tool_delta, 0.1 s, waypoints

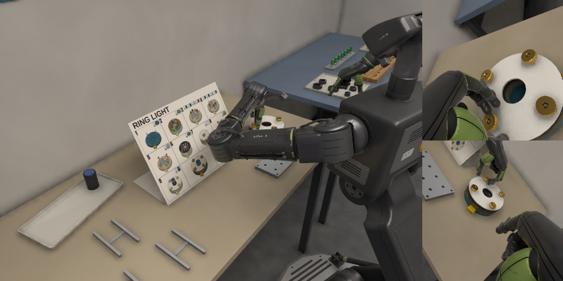R 526 574 1179, -1 100 -1, -98 -1 21, 72, tips 15 -12 123, 15 105 124, 7 44 75, -10 40 67, -21 39 59. L 184 701 1184, 0 100 0, -13 0 -99, 35, tips 15 -21 125, 23 -72 125, 6 -70 124, -10 -40 66, -21 -39 60. Base. Camera 1614, -1 55 83, 100 2 0

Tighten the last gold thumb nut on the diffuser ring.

R500500500500499501501t501500500i500500501m500500500r500500500l500500500 L496501490500499501497t500500500i500500500m500504499r500500500l500499500 B500499500
